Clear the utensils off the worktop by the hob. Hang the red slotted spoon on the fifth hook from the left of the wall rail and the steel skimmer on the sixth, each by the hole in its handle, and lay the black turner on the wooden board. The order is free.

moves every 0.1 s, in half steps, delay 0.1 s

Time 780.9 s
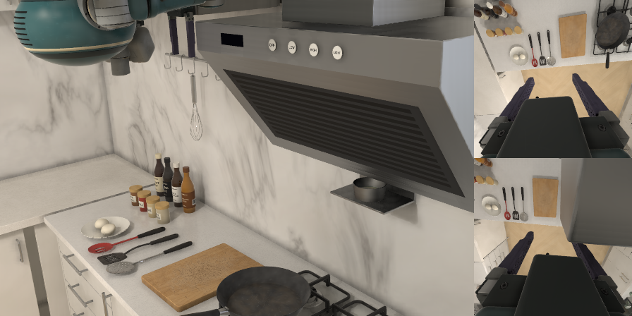C519 R464559643500600500558500418080e487513595 L418569700500600500558500418080e365525701

hold
E498491
E493467
E486434
E480401
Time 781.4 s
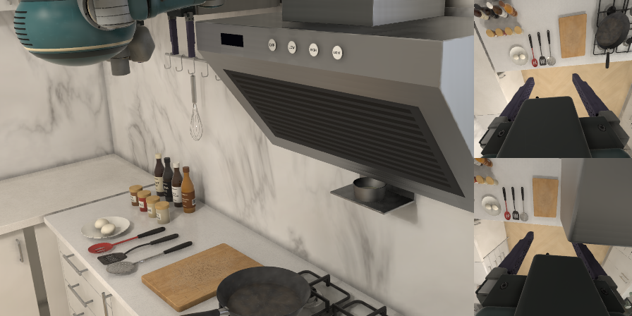C519 R464559643500600500558500418080e487513595 L418569700500600500558500418080e365525701

E475377
E473366
E473370
E477389
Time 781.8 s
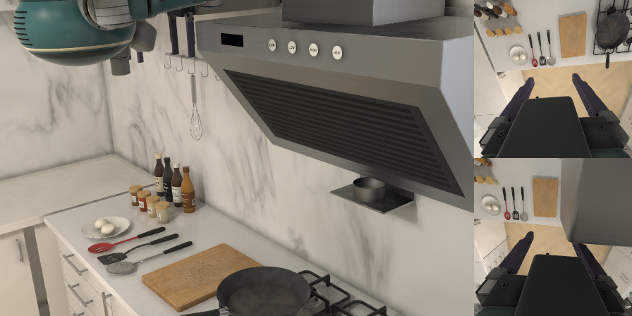C519 R464559643500600500558500418080e487513595 L418569700500600500558500418080e365525701

E484422
hold
hold
hold
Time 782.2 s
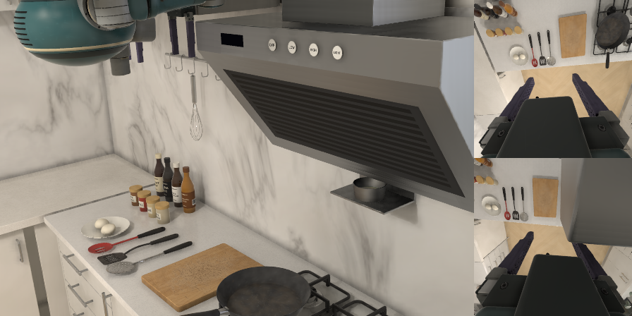C519 R464559643500600500558500418080e487513595 L418569700500600500558500418080e365525701

hold
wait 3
R497500495
R493502488
R493502483
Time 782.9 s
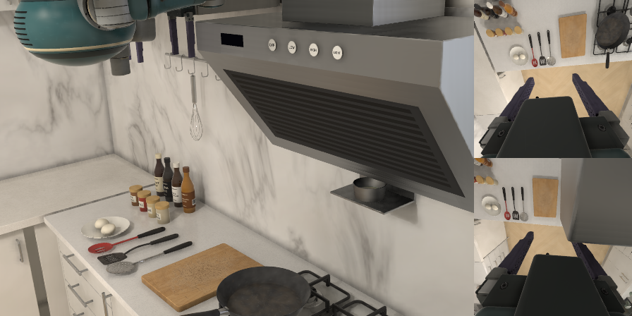C519 R463559643500600500558500418080e487513594 L418569700500600500558500418080e365525701

R495502480
R500504475
R501508469e513496474
R504510466
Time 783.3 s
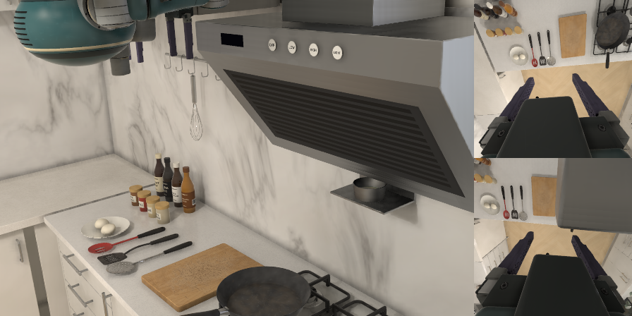C519 R463560638500600500558500418080e489514591 L418569700500600500558500418080e365525701

R509514463
R512516459e517504461
R516518455
R518520451
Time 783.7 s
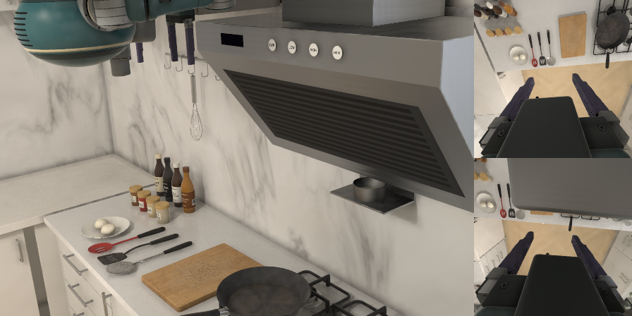C519 R464563630500600500558501418080e492514584 L418569700500600500558500418080e365526701

R522522449
R524522445
R524520445
R524518445
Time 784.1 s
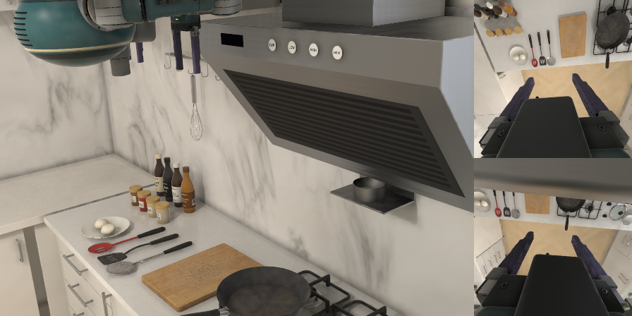C519 R469567619500600501558501418080e496517572 L418569700500600500558500418080e365526701

R522516449
R518516451
R516516455
R513514461
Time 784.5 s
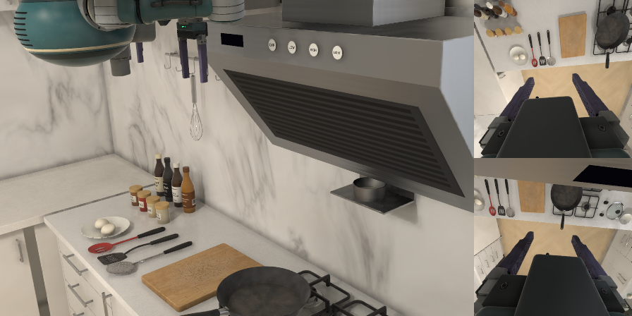C519 R473571608499600501558501418080e496520558 L418569700500600500558500418080e365526701

R510510469
R506504483
hold
R499500498
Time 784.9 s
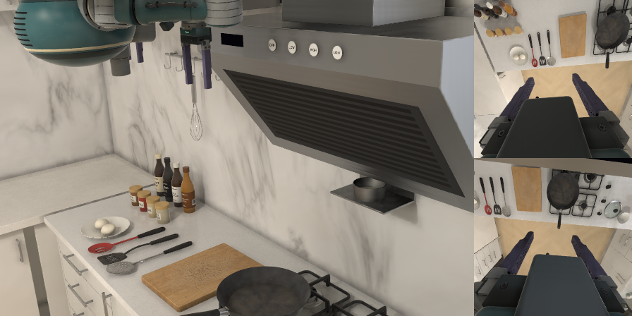C519 R476573601500600500558501418080e495521550 L418569700500600500558500418080e365526701

hold
hold
R500504500 L500504500
R500514500e500508500 L500514500e500510500
R500524500e500520500 L500524500e500524500
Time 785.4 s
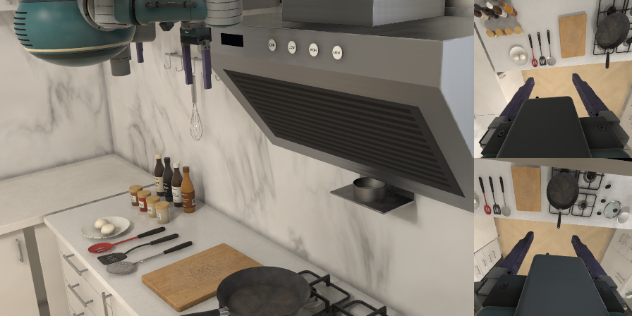C519 R476573601500600500558500418080e495521550 L418569700500600500558500418080e365526701

R502532499e500532500 L500532500e500534500
R502538499e500538500 L500540500e500540500
R500548500e500546500 L500548500e497546499
R500556500e500550500 L500554500e497546499
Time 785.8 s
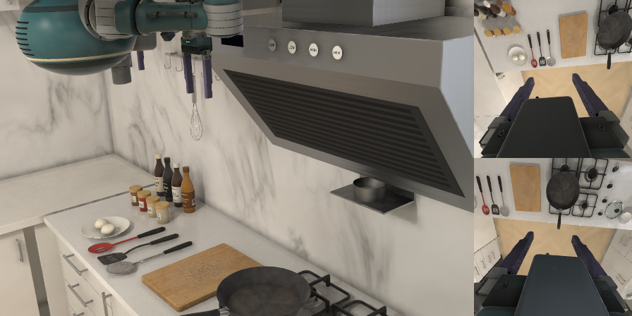C519 R476580601500600500558500418080e495527550 L418576700500600500558500418080e364532701

R501552502e500548500 L500552500e497544499
R500546500e500544500 L500546500e497544499
R500538500e500538500 L500538500e500540500
R500540500e500540500 L500540500e500540500
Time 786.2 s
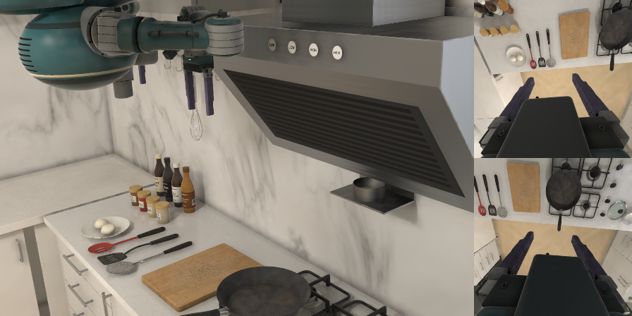C519 R476591601500600500558500418080e495537550 L418587699500600500558500418080e364542701

R500538500e500540500 L500538500e500540500
R500536500e500538500 L500538500e500538500
R500536500e500536500 L500538500e500538500
R500538500e500538500 L500538500e500538500
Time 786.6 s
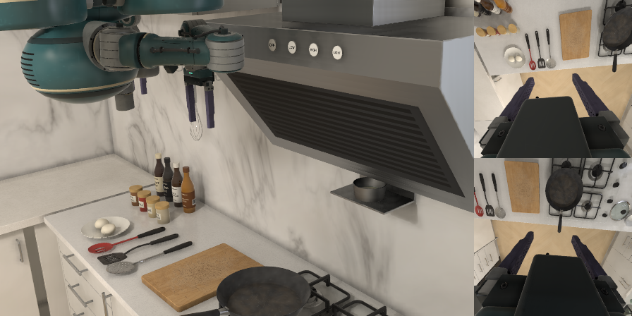C519 R476599601500600500558500418080e495546550 L418596699500600500558500418080e364550701

R500538500e500538500 L500536500e500538500
R500538500e500538500 L500538500e500536500
R500538500e500536500 L500538500e500536500
R500538500e500538500 L500536500e500538500
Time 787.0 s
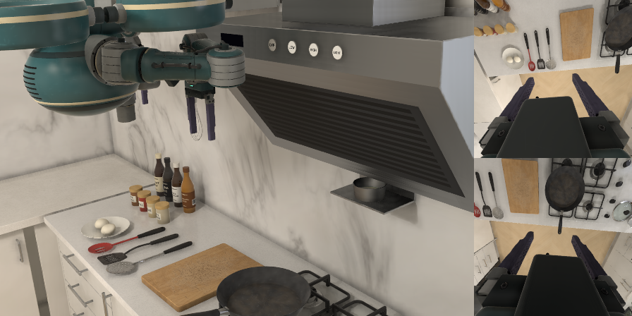C519 R476608601500600500558500418080e495554550 L418604699500600500558500418080e364558701

R500536500e500536500 L500536500e500538500
R500536500e500536500 L500536500e500536500
R500536500e500536500 L500536500e500536500
R500534500e500536500 L498534501e500536500
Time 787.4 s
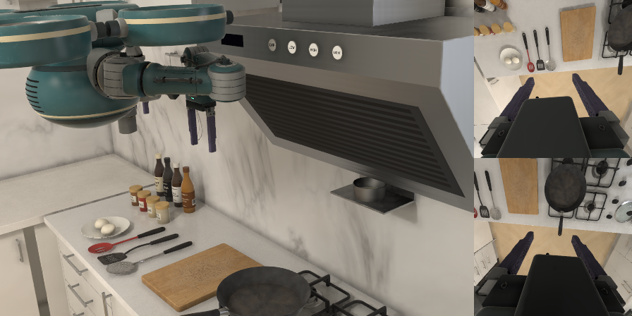C519 R476616601500600500558500418080e495562550 L418612699500600500558500418080e364567701

R500538500e500538500 L500538500e500538500
R500538500e500538500 L500538500e500538500
R500538500e500540500 L500540500e500540500
R500538500e500540500 L500540500e500540500
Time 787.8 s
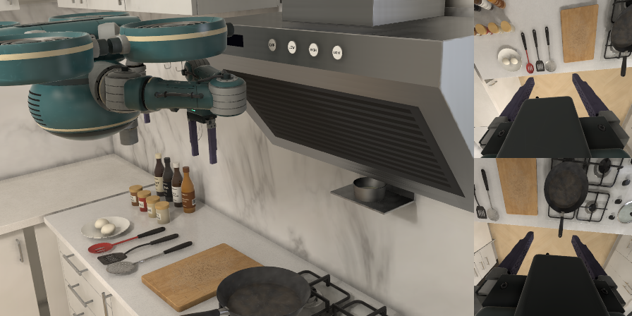C519 R476624601500600500558500418080e495570550 L418620700500600500558500418080e364575701

R500538500e500538500 L500538500e500538500
R500538500e500536500 L500536500e500536500
R500532500e500534500 L500532500e500536500
R500524500e501528502 L500524500e503532501
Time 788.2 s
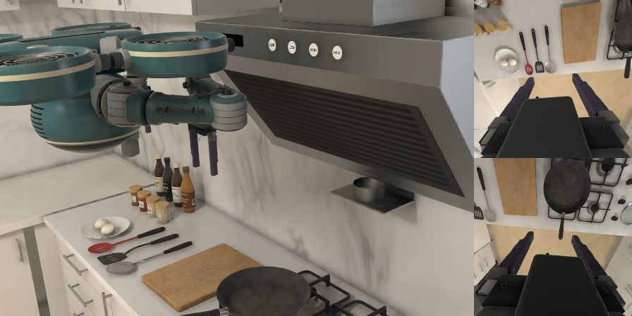C519 R476632601500600500558500418080e495578550 L418628700500600500558500418080e364583701

R500516500e501520502 L500516500e503524501
R500506500
hold
hold
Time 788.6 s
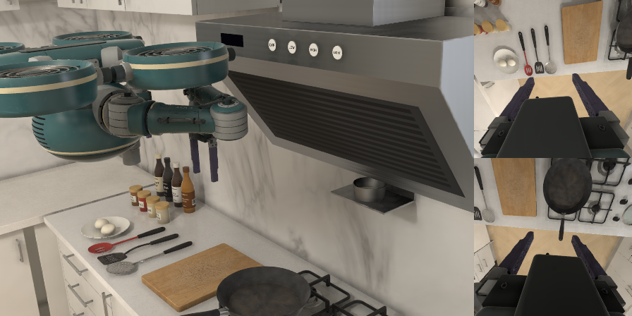C519 R476635601500600500558500418080e495583550 L418631700500600500558500418080e364588701

hold
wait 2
R500506500e500506500 L500506500e500506500
R500516500e500516500 L500516500e500516500
R500526500e500526500 L500524500e500526500
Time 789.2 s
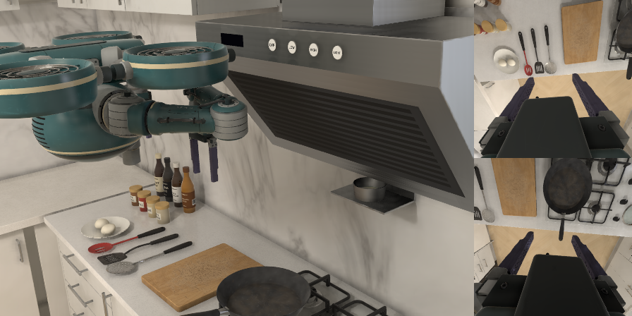C519 R476636601500600500558500418080e495583550 L418632700500600500558500418080e364588701

R500532500e500532500 L500532500e500532500
R500540500e500538500 L500540500e498534501
R500548500e500544500 L500550500e497542499
R500548500e500544500 L500548500e497544499
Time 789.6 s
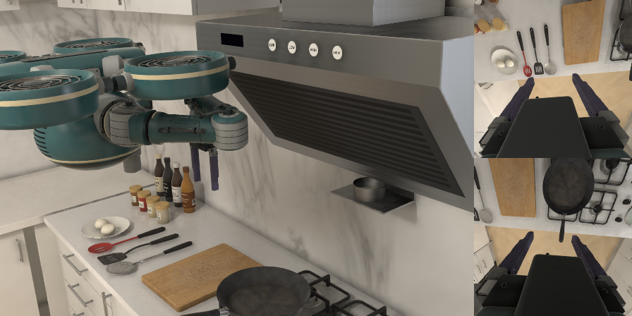C519 R476643601500600500558500418080e495590550 L417639699500600500558500418080e364594701

R500544500e500544500 L500544500e500542500
R500544500e500546500 L500544500e500544500
R500544500e500544500 L500544500e500544500
R500544500e500542500 L500542500e500542500
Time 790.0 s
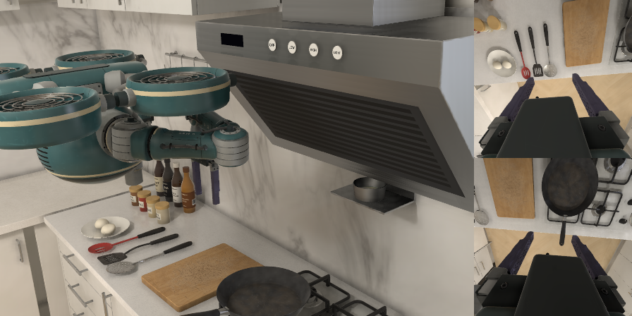C519 R476653601500600500558500418080e495599550 L418649700500600500558500418080e364604701

R500544500e500542500 L500542500e500542500
R500544500e500544500 L500544500e500544500
R500544500e500544500 L500546500e500544500
R500540500e500542500 L500542500e500542500
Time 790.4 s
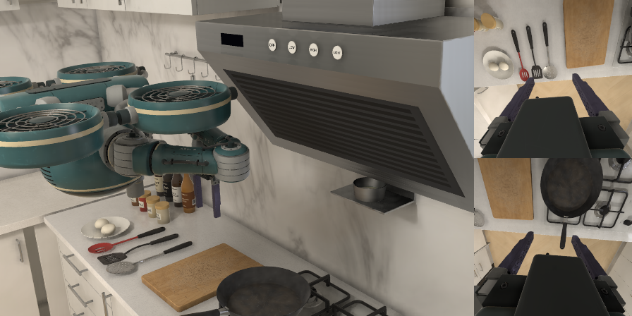C519 R476663601500600500558500418080e495609550 L418659699500600500558500418080e364613701

R500542500e500544500 L500542500e500544500
R500540500e500542500 L500540500e500542500
R500544500e500542500 L500544500e500542500
R500540500e500540500 L500540500e500540500
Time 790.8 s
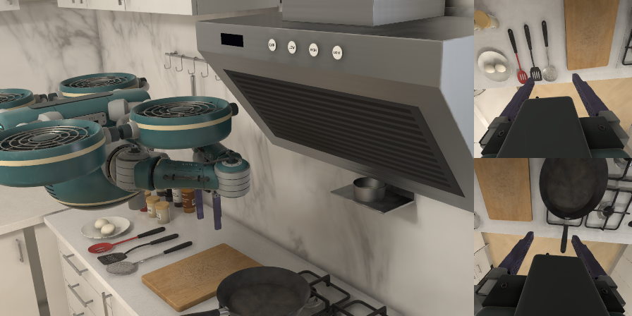C519 R476672601500600500558500418080e495618550 L418668699500600500558500418080e364623701

R500540500e500540500 L500540500e500540500
R500538500e500540500 L500538500e500540500
R500540500e500540500 L500540500e500540500
R500540500e500538500 L500540500e500540500
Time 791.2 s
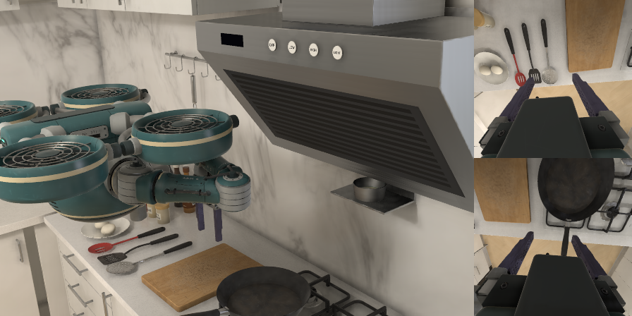C519 R476680601500600500558500418080e495627550 L418677699500600500558500418080e364631701

R500542500e500540500 L500542500e500542500
R500542500e500542500 L500542500e500542500
R500542500e500542500 L500540500e500540500
R500540500e500542500 L500540500e500540500
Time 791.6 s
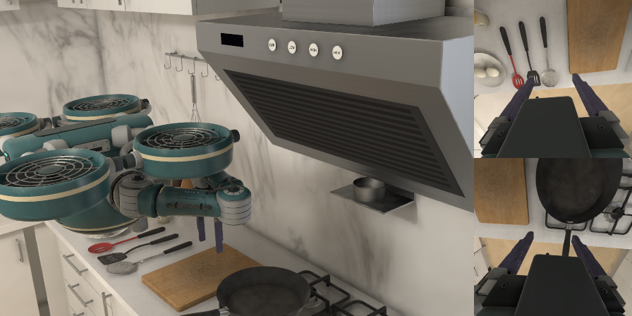C519 R476689601500600500558500418080e495636550 L418685699500600500558500418080e364640701

R500538500e500540500 L500540500e500540500
R500536500e500538500 L500536500e500540500
R500530500e500534500 L500530500e503536501
R500520500e500524500 L500520500e503528501
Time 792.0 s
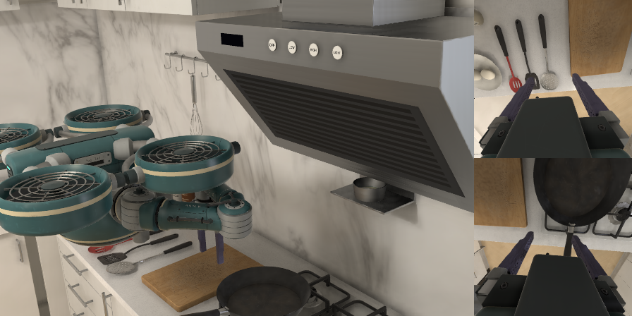C519 R476698601500600500558500418080e495644550 L418694699500600500558500418080e364649701

R500510500 L500510500
hold
hold
hold
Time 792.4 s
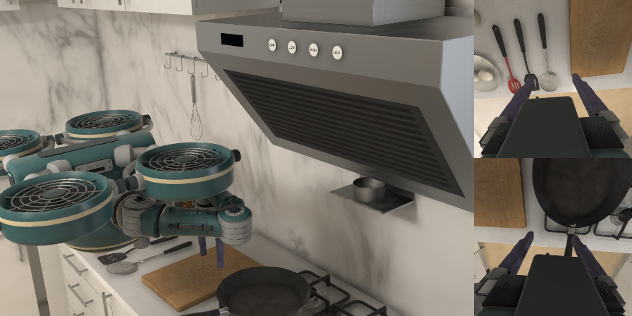C519 R476700601500600500558500418080e495647550 L418696699500600500558500418080e364653701

hold
E510510
E536536
E568568
E592592
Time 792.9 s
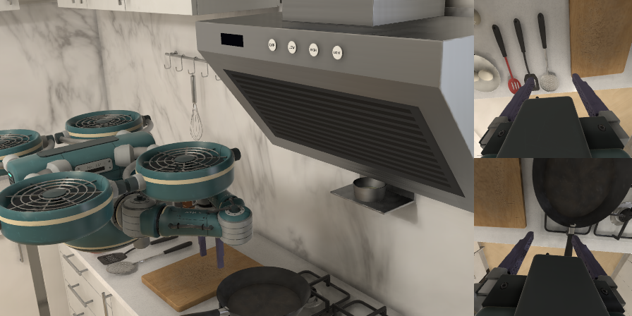C519 R476700601500600500558500418080e495647550 L417696699500600500558500418080e364652701

E596596
E577578
hold
hold
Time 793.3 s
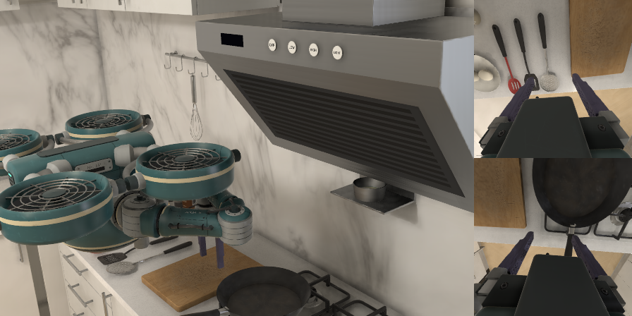C519 R476700601500600500558500418080e495647550 L417697699500600500558500418080e364652701

hold
hold
hold
hold
hold
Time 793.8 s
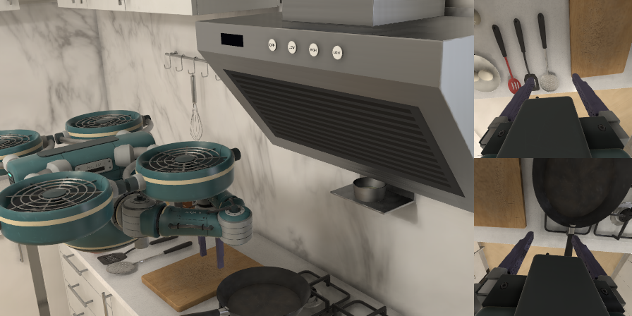C519 R476700601500600500558500418080e495647550 L417697699500600500558500418080e364652701

L496518516502500498497
L492534530504500494493
L490546538506500492500
L493552544506500492490
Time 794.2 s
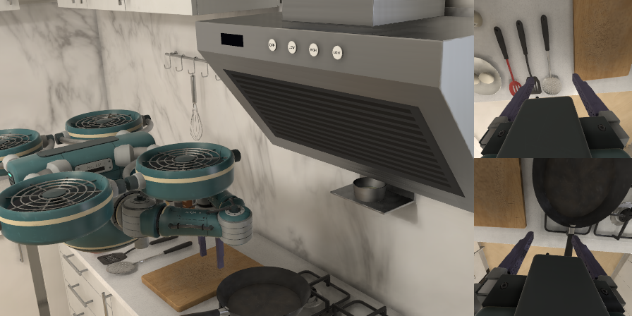C519 R476700601500600500558500418080e495647550 L416701704503600502558500418077e361652700

L491556546506500490500
L489560548508500490497
L489562550510500488500
L491564550510500488496
